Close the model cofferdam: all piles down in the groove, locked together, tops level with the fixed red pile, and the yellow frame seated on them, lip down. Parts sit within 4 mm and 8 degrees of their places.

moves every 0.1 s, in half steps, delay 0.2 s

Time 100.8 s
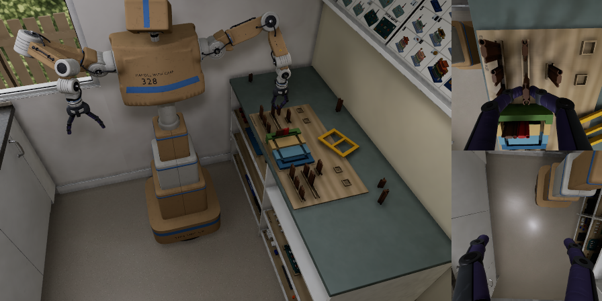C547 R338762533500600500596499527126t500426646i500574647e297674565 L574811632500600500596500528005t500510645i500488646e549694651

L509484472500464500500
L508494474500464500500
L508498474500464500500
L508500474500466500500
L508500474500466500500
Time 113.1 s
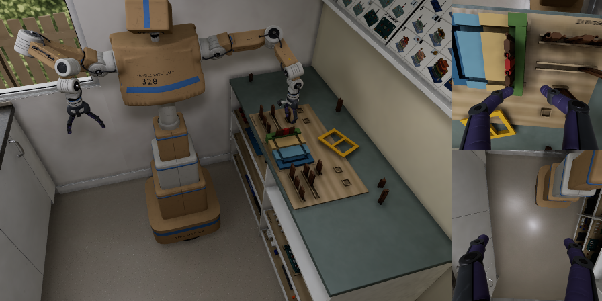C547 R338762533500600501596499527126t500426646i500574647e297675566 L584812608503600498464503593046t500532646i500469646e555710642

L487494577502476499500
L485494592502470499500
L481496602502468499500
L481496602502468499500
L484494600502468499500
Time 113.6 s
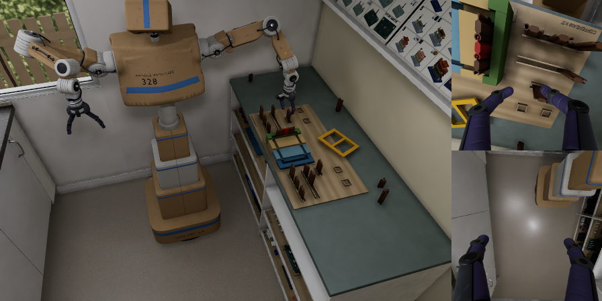C547 R338762533500600501596499527126t500426646i500574647e297675566 L581812626504600500445502584046t500532646i500469646e552699648

L486494599502468499500
L483494598503470498500
L482494599503468498500
L477496599502468499500
L474498597503468501500
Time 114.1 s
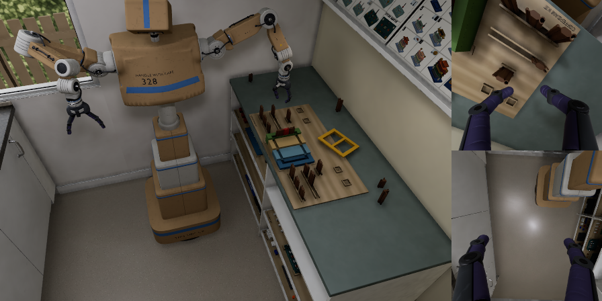C547 R338762533500600501596499527126t500426646i500574647e297675566 L577811654505600503422502562046t500532646i500469646e546691656

L469500593503468501500e491498517
L464500593503468501500
L461500591502470499500
L460502589503470498500
L454504592504468500500
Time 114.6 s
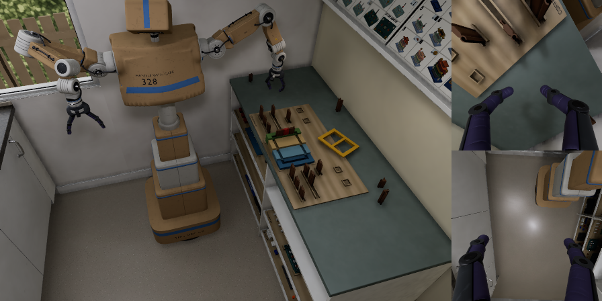C547 R338762533500600501596499527126t500426646i500574647e297675566 L569811676504600506408501539046t500532646i500469646e544690661

L455504589503468501500
L457504588503468501500
L457504588503470501500
L461502591504470500500e476516549
L462500590503470498500e441512581
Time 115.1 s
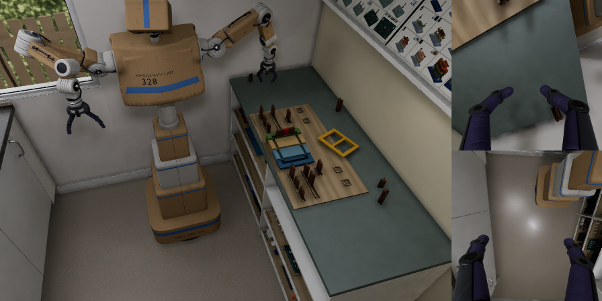C547 R338762533501600501596499527126t500426646i500574647e297675566 L558813699501600509401500511046t500532646i500469646e541693669

L458504590504468500500e414518602
L452510588503468501500e410536595
L456514586503468501500e424548572
L460524582503470501500
L463536575504472502500
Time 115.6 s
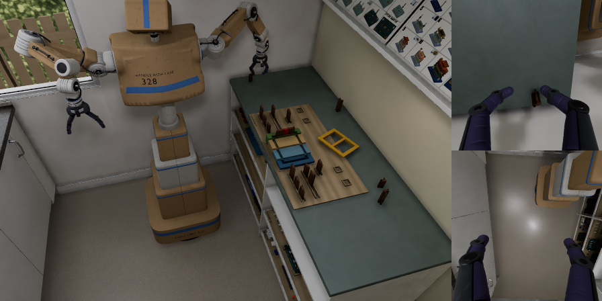C547 R338762533501600500596499527126t500426646i500574647e297675566 L547816723499599511402501483046t500532646i500469646e525699689

L468542560504478502500
L477536544504484502500
L486522527503490501500
hold
L499498503
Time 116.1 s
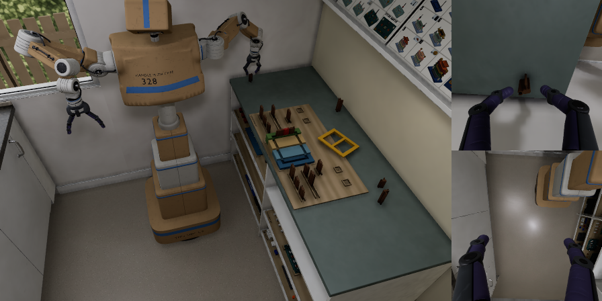C547 R338761533501600500596499527126t500426646i500574647e297675566 L538826739495599511408500462046t500531646i500469646e513720700

hold
hold
hold
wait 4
L499498503502494499500
L500502504502490499500
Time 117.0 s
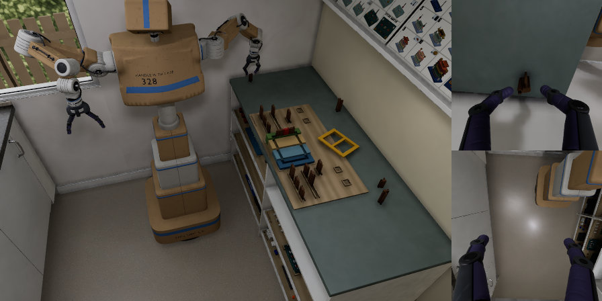C547 R338761533501600500596499527126t500426646i500574647e297675566 L538826740495599512408500462046t500531646i500469646e512720700

L499504510500484500500
L501508513501482502500
L501510513503482501500
L501514509502484499500
L499518505500490500500
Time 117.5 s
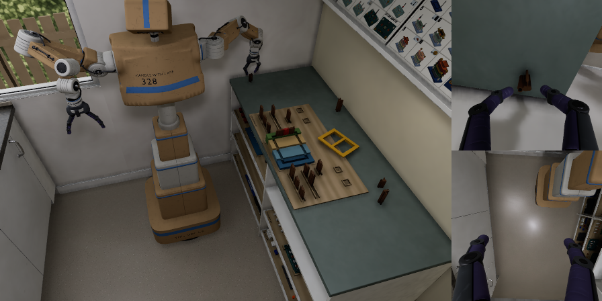C547 R338761533501600500596499527126t500426646i500574647e297675566 L538828742494599512413500451046t500531646i500469646e514726698

L499520503
L498516501501498502500
L497510499
L499504498
hold
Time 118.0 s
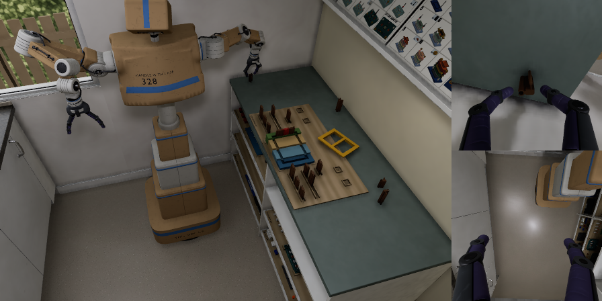C547 R338761533501600500596499527126t500426646i500574647e297675566 L538832743493599512416500445046t500531646i500469646e516735695

hold
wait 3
L501498497
hold
hold
hold
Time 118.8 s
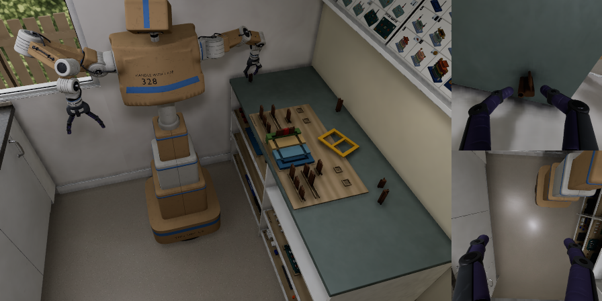C547 R338761533501600500596499527126t500426646i500574647e297675566 L538833743492599512416500445046t500531646i500469646e517737695

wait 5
L497498499
L496500500e497506499
hold
hold
hold
hold
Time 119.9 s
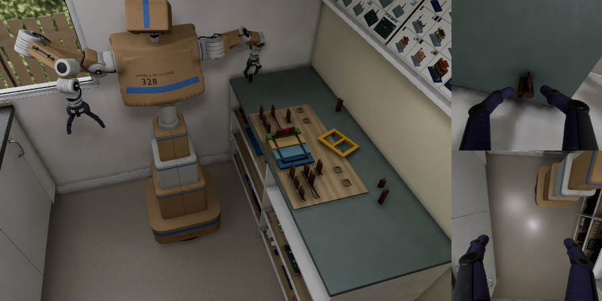C547 R338761533501600500596499527126t500426646i500574647e297675566 L538834743492599512416500445046t500531646i500469646e517738695

Lt500495500i500505500
hold
Lt500495500i500505500
Lt500495500i500505500
Lt500495500i500505500
Lt500495500i500505500
Lt500495500i500505500
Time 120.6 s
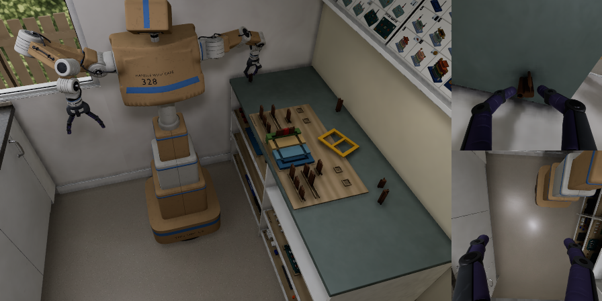C547 R338761533501600500596499527126t500426646i500574647e297675566 L538834743492599512416500445034t500525646i500475646e517738695

Lt500495500i500505500
Lt500497499i500505499
Lt500491496i500516494
Lt500484493i500526489
Lt500482492i500528487
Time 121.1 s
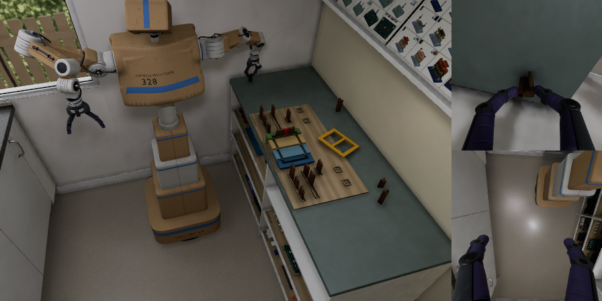C547 R338761533501600500596499527126t500426646i500574647e297675566 L538834743492599512416500445024t500520646i500479647e517738695

Lt500481492i500528487
hold
hold
Lt500484494i500524490
Lt500490497i500514495
Lt500491497
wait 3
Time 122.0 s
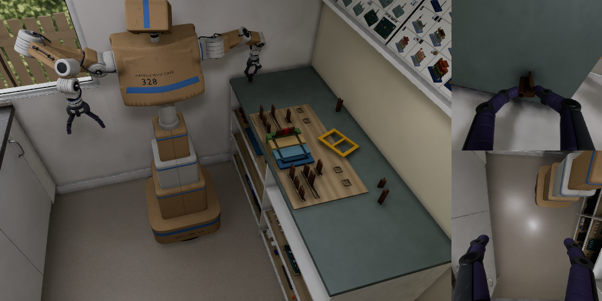C547 R338761533501600500596499527126t500426646i500574647e297675566 L538834743492599512416500445022t500520646i500481646e517738695

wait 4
L499476498e490482511
L500454496
L509436481500508500500
L524428462500516500500t500489496i500515495
L536436444499522498500t500487495i500518493e483420515
L544454430499526498500t500484494i500521491
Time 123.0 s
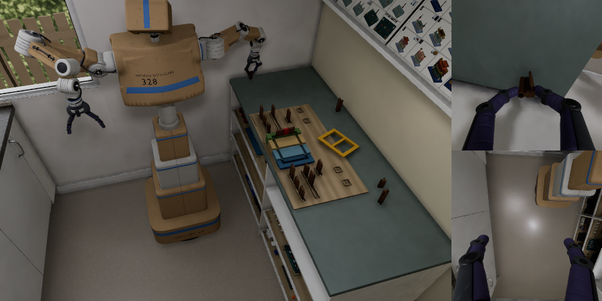C547 R338761533500600500596499527126t500426646i500574647e297675566 L539826742493599513415500447022t500520646i500481646e513730699

L546466424498530501500t500483493i500524489
L549470422498530501500t500484494i500522491
L549468422498530501500t500483493i500524489
L549468422498530501500t500481492i500527488
L547470421498530501500t500483493i500525489
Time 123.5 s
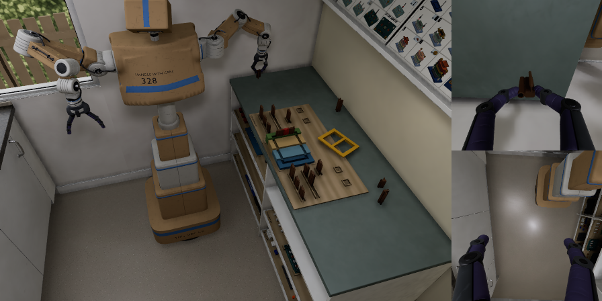C547 R338762533500600500596499527126t500426646i500574647e297674565 L552814723496599515404501471021t500519646i500481646e513714699

L544472421499530498500t500481492i500527488
L543476419499532498500t500487495i500519493
L541482416498532501500t500491497i500513496
L536488416498530501500
L534492412500530500500i500514495
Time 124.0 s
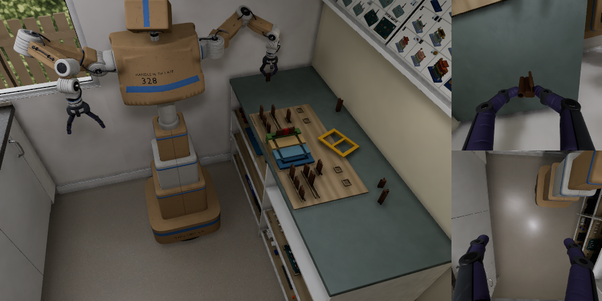C547 R338761533500600500596499527126t500426646i500574647e297674565 L563807704501599515400501497021t500519646i500481646e519709696

L532492409500532500500
L532494412500532500500
L530494413497532499500
L531494414497532499500
L531494414500532500500
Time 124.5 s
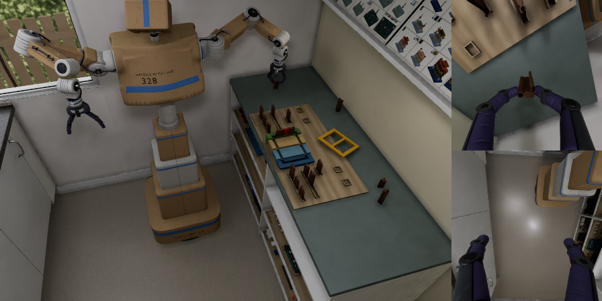C547 R338761533500600500596499527126t500426646i500574647e297674565 L574805679505599514404500528022t500519646i500480646e532708686

L532492412500532500500
L530494413499530498500
L527496412499532498500
L523496412500532500500
L519496410500532500500
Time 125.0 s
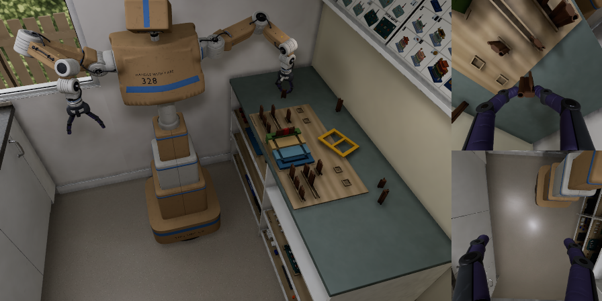C547 R338762533500600500596499527126t500426646i500574647e297674565 L582805658508599512415501552022t500519646i500480646e541709676

L513498409500532500500
L512500407499532498500
L511500408499532498500
L511500408499530498500
L509500409500530500500
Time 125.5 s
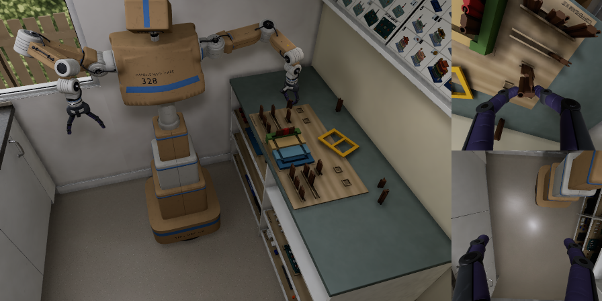C547 R338762533500600500596499527126t500426646i500574647e297674565 L588805633511599509434500575022t500519646i500480646e550713661

L512498410500532500500
L512498407499532498500
L510500411499530498500
L506498431501524497500
L506498450501518497500
